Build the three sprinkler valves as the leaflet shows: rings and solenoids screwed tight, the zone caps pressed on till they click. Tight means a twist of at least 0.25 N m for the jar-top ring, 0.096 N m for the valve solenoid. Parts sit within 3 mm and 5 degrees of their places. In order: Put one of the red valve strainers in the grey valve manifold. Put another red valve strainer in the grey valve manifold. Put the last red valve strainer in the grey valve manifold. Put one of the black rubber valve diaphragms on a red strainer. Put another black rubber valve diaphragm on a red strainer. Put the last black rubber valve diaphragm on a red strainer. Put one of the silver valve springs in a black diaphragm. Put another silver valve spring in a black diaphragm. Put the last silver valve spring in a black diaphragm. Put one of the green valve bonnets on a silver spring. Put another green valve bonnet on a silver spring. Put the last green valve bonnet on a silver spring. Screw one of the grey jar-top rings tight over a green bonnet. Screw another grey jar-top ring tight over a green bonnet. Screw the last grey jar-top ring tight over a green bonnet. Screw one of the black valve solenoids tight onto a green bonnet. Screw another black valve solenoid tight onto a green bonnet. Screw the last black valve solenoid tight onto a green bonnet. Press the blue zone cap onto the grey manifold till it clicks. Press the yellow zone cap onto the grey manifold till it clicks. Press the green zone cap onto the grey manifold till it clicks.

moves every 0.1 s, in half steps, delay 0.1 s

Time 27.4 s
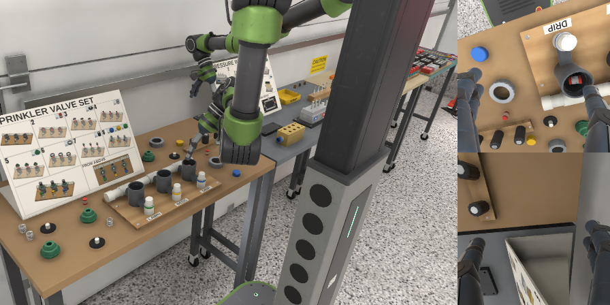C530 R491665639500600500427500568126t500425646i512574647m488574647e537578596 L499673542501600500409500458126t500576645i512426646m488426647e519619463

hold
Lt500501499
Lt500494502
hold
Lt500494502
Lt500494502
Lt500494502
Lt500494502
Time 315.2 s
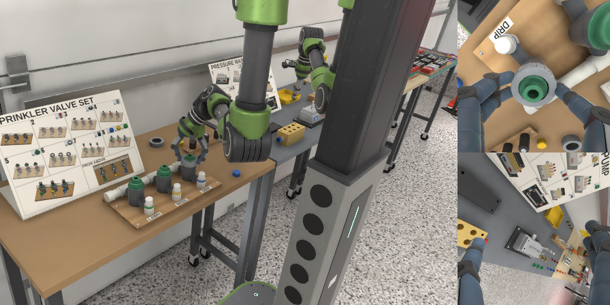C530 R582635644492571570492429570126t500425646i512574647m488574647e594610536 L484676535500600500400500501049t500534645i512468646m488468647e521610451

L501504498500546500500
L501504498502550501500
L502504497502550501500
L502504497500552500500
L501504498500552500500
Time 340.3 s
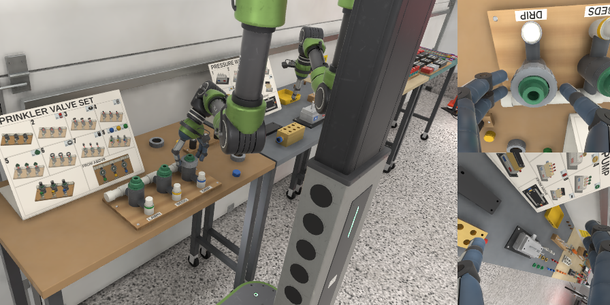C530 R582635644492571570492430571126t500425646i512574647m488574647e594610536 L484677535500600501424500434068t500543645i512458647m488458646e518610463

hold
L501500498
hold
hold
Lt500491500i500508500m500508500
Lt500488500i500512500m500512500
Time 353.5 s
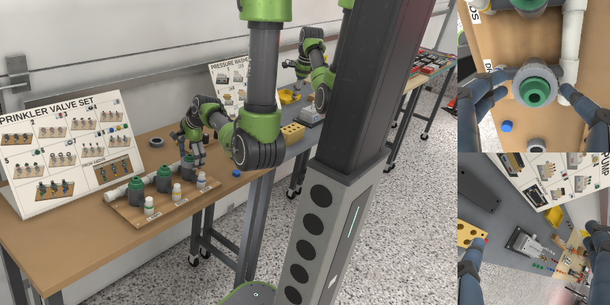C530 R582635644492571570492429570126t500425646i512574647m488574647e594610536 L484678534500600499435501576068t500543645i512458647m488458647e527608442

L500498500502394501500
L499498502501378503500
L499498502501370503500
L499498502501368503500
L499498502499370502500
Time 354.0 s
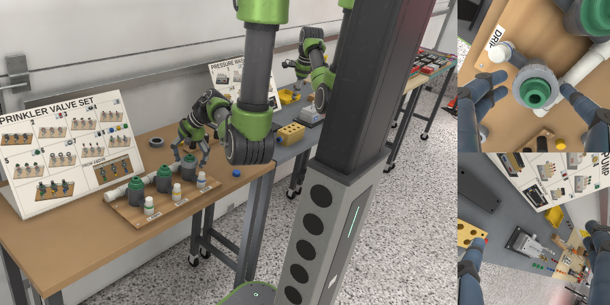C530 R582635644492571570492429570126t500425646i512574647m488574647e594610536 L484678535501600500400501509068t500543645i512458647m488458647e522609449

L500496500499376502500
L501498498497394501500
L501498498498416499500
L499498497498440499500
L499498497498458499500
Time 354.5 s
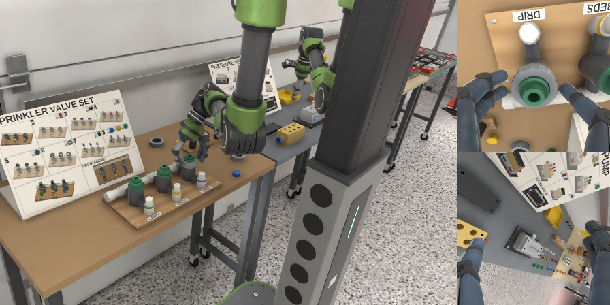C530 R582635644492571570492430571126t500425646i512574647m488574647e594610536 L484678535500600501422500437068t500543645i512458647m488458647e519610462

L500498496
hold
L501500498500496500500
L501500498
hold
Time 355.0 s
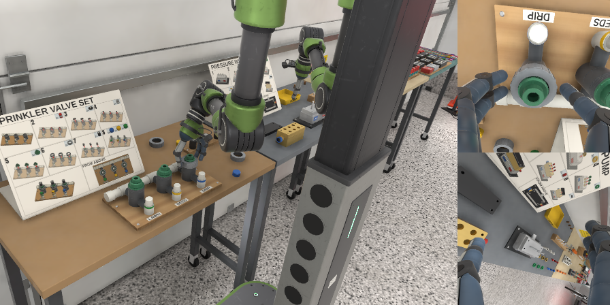C530 R582635644492571570492429570126t500425646i512574647m488574647e594610536 L484677535500600500432500427068t500543645i512458647m488458647e518610465

hold
Lt500492500i500508500m500508500
Lt500488500i500512500m500512500
Lt500488500i500512500m500512500
Lt500495500i500512500m500512500
Lt500498499i500502499m500502499
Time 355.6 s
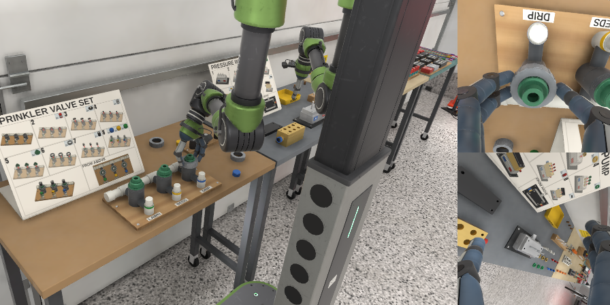C530 R582635644492571570492429570126t500425646i512574647m488574647e594610536 L484677535500600500432500427051t500536646i512468647m488467647e518610465

Lt500492498i500505498m500505498
Lt500486497i500508498m500508498
Lt500484497i500510498m500510498
L501498498500504500500t500485497
L501498498500512500500
L501498498500522500500
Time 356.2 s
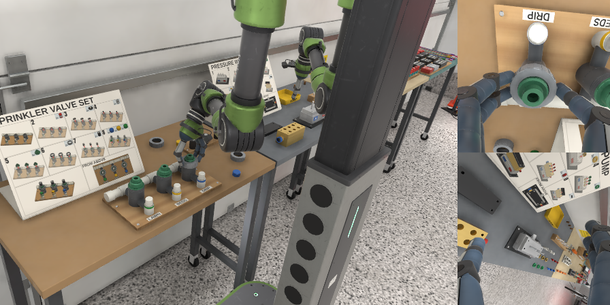C530 R582635644492571570492429570126t500425646i512574647m488574647e594610536 L484678535500600500431500427050t500535645i512468646m488468646e518610465

L501498498500534500500
L501498498500542500500
L501498498500548500500
L501498498500548500500
L501498498502550501500
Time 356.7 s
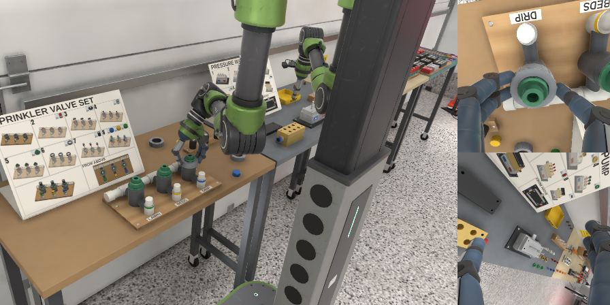C530 R582635644492571570492429570126t500425646i512574647m488574647e594610536 L484678535500600500413500450050t500535645i512468647m488468646e519610460

L503498499502548501500
L503498499502550501500
L503500499500548500500
L503500499500548500500
L503498499500548500500
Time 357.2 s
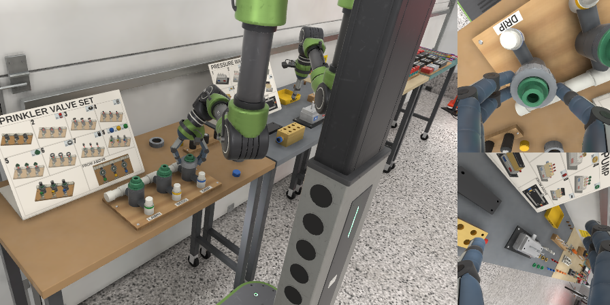C530 R582635644492571570492429570126t500425646i512574647m488574647e594610536 L484678535500600500402500479050t500535645i512468647m488468646e520610456

L502498497500550500500
L501498498502550501500
L501498498502548501500
L501498498502548501500
L501498498500548500500
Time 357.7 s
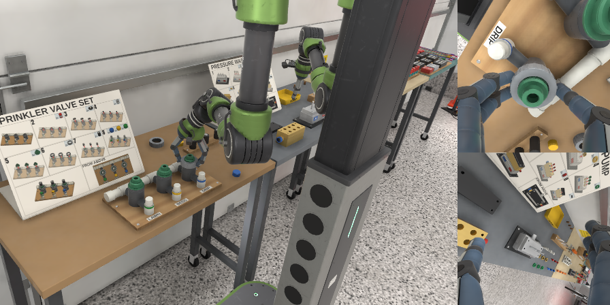C530 R582635644492571570492429570126t500425646i512574647m488574647e594610536 L484678535500600500401500514050t500535645i512468647m488468646e522610450

L501498498500548500500
L501500498500548500500
L503500499503548499500
L503500499503550499500
L503500499502550501500
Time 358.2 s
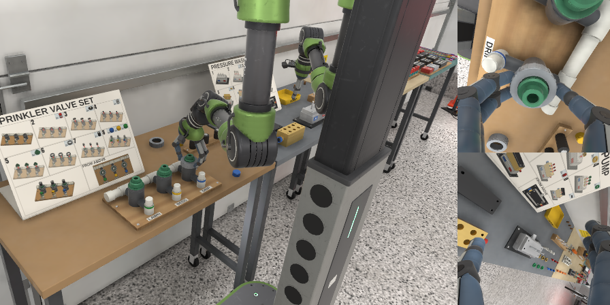C530 R582635644492571570492429570126t500425646i512574647m488574647e594610536 L484678535500600500411500546050t500535645i512468647m488468646e523609446

L504500498500548500500
L504500498500548500500
L504500498500548500500
L504500498500544500500
L502500497500538500500
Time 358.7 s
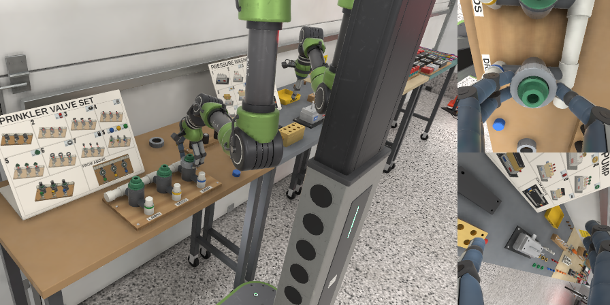C530 R582635644492571570492429570126t500425646i512574647m488574647e594610536 L484678535500600500432500574050t500535645i512468647m488468646e526608443

L502500497501526498500
hold
hold
L502500497500502500500
hold
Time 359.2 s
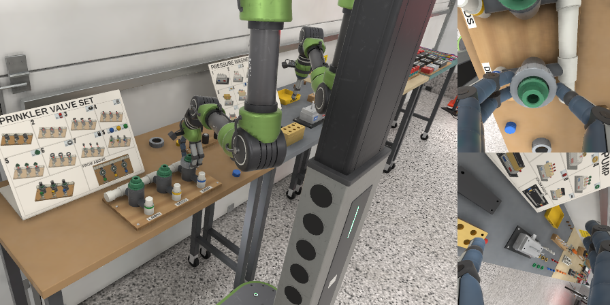C530 R582635644492571570492429570126t500425646i512574647m488574647e594610536 L484678535500600500444500583050t500535645i512468647m488468646e527608442

hold
Lt500490499i500508499m500508499
Lt500496500i500503500m500503500
Lt500501500i500499500m500499500
L503500499t500502500i500498500m500498500
Lt500503500i500496500m500496500
Lt500503500i500495500m500495500
Lt500507500i500492500m500492500
Lt500505500
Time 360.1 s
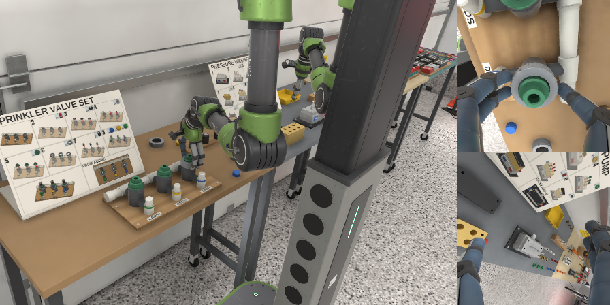C530 R582635644492571570492429570126t500425646i512574647m488574647e594610536 L484678535500600500444500583059t500539645i512463647m488463647e527608442

Lt500503500
hold
L499498497500498500500
L499498497500484500500
L499500497500466500500
L501500498500440500500
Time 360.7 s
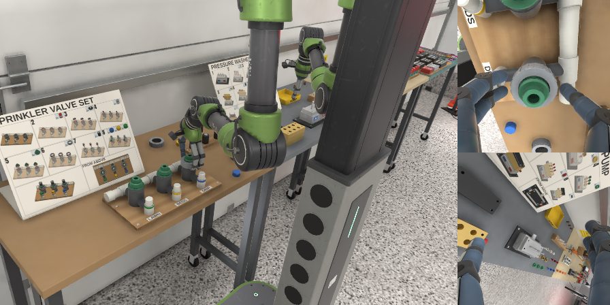C530 R582635644492571570492429570126t500425646i512574647m488574647e594610536 L484678535500600500442501581068t500543645i512458647m488458647e527608442

L501500498500416500500
L501498498502394501500
L500498500501378503500
L501498503501370503500
L499498502499368502500
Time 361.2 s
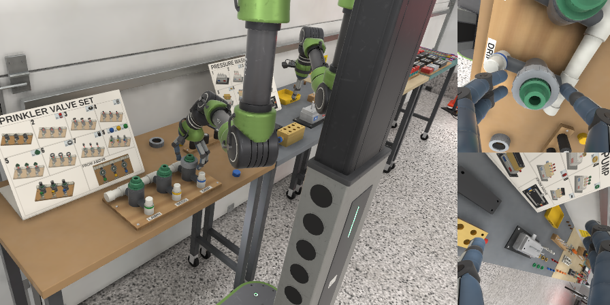C530 R582635644492571570492429570126t500425646i512574647m488574647e594610536 L484678534501600500404501527068t500543645i512458647m488458647e522609449

L500496500499370502500
L500496500499376502500
L501498498497394501500
L501498498498416499500
L501498498498440499500
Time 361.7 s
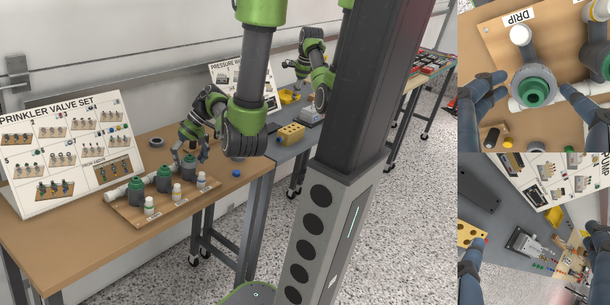C530 R582635644492571570492430571126t500425646i512574647m488574647e594610536 L484678535500600501413500450068t500543645i512458647m488458647e519610460

L501498498498458499500
hold
hold
L501498498500496500500
hold
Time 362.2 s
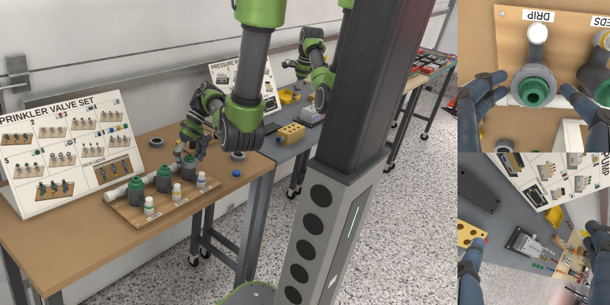C530 R582635644492571570492429570126t500425646i512574647m488574647e594610536 L484678535500600500431500427068t500543645i512458647m488458647e518610465

hold
hold
Lt500492500i500508500m500508500
Lt500488500i500512500m500512500
Lt500488500i500512500m500512500
Lt500488500i500512500m500512500
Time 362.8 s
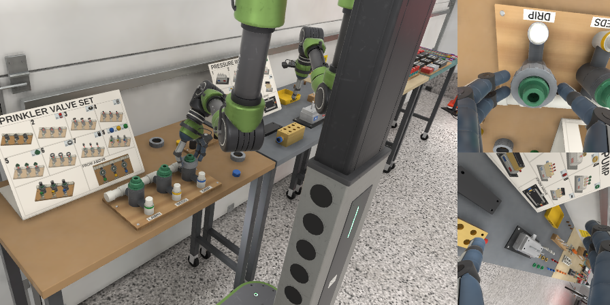C530 R582635644492571570492429571126t500425646i512574647m488574647e594610536 L484678535500600500432500427056t500537646i512464647m488464647e518610465

Lt500499500i500501500m500501500
L501500498t500494499i500504499m500505499
Lt500488497i500507498m500509498
Lt500485496i500510497m500511497
L501500498500504500500
L501500498500512500500
L501500498500522500500
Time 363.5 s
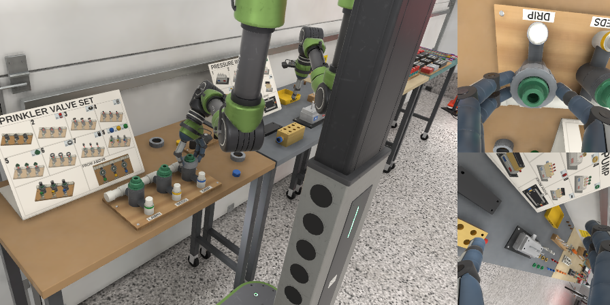C530 R582635644492571570492429570126t500425646i512574647m488574647e594610536 L484678535500600500431500428050t500534645i512468646m488467646e518610465

L501500498500534500500
L501500498500542500500
L501500498500548500500
L501498498500548500500
L501498498502550501500
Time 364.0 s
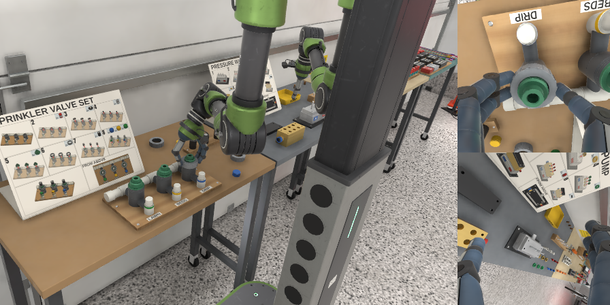C530 R582635644492571570492429570126t500425646i512574647m488574647e594610536 L484678535500600500415500447050t500534645i512468646m488467646e519610462

L501498498502548501500
L501498498502550501500
L501498498500548500500
L501498498500548500500
L501498498500548500500
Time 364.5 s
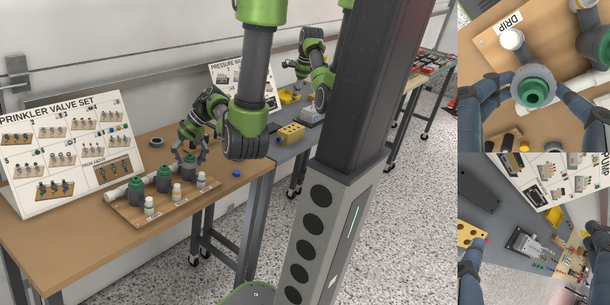C530 R582635644492571570492429570126t500425646i512574647m488574647e594610536 L484678535500600500402500479050t500534645i512468646m488467646e520610456

L503498499502548501500
L503498499502550501500
L502500497502550501500
L502500497500548500500
L502500497500548500500
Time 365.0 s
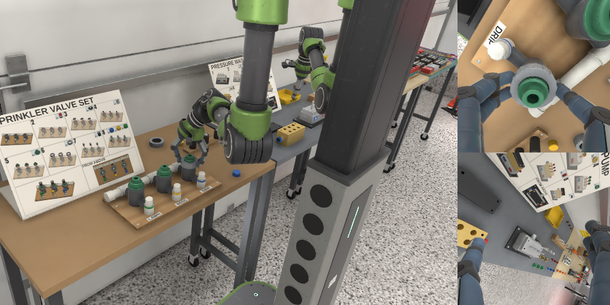C530 R582635644492571570492429570126t500425646i512574647m488574647e594610536 L484678535500600500401500514050t500534645i512468646m488467646e522610450

L503498499500548500500
L501498498502548501500
L501498498502548501500
L501498498502548501500
L501498498500548500500
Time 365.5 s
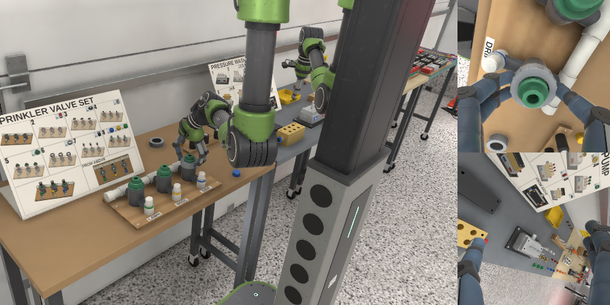C530 R582635644492571570492429570126t500425646i512574647m488574647e594610536 L484678535500600500411500546050t500534645i512468646m488467646e523609445

L501498498500550500500
L504500498501550498500
L504500498501550498500
L504500498500544500500
L504500498500536500500
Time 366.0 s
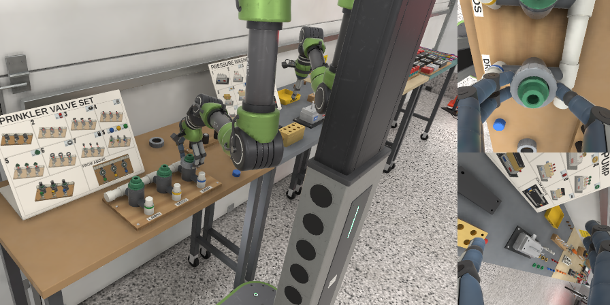C530 R582635644492571570492429570126t500425646i512574647m488574647e594610536 L484678535500600499435501576050t500534645i512468646m488467646e526608442

L504500498500526500500
hold
hold
hold
hold
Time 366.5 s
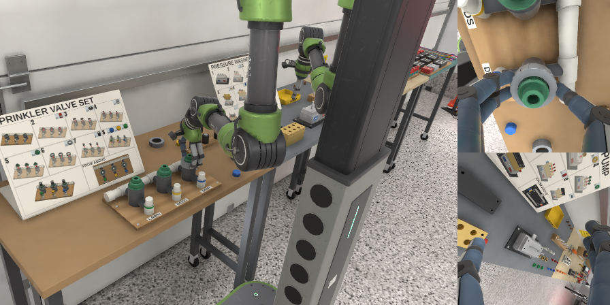C530 R582635644492571570492429570126t500425646i512574647m488574647e594610536 L484678535500600500444500583050t500534645i512468646m488467646e527608442

hold
Lt500493499i500505499m500505499
Lt500500499i500501500m500501500
L504498498t500501500i500499500m500499500
Lt500502500i500497500m500497500
Lt500503500i500496500m500496500
Lt500507500i500491500m500492500
Lt500507500
Lt500504500
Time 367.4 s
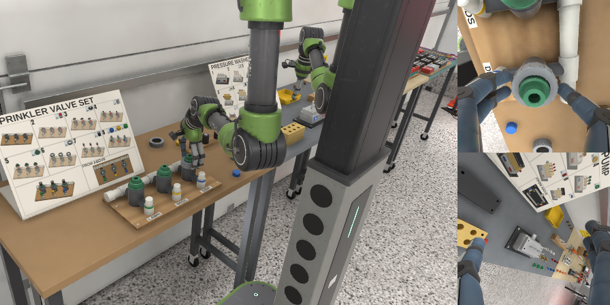C530 R582635644492571570492429570126t500425646i512574647m488574647e594610536 L484678535500600499444501583063t500541645i512462646m488461646e527608442

hold
hold
L499500497502492501500
L501500498502476501500
L501500498500452500500
L501500498500426500500
